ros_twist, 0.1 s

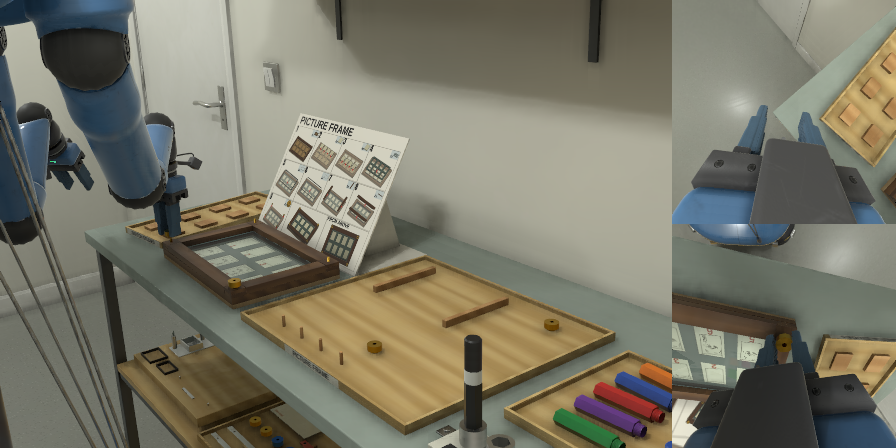R 435 241 921, 1 0 -100, -22 98 0, 24. L 393 576 981, 49 29 -82, 51 -86 0, 46. Base. Camera -427 -1257 1470, 64 70 -31, 73 -68 -5

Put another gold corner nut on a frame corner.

right_twist: {linear: {x: 0.000, y: 0.000, z: 0.000}, angular: {x: 0.00, y: 0.00, z: 0.00}}
right_gripper: {position: 0.000}
left_twist: {linear: {x: 0.000, y: 0.000, z: 0.000}, angular: {x: 0.00, y: 0.00, z: 0.00}}
left_gripper: {position: 0.046}
cmd_vel: {linear: {x: 0.000, y: 0.000}, angular: {z: 0.00}}
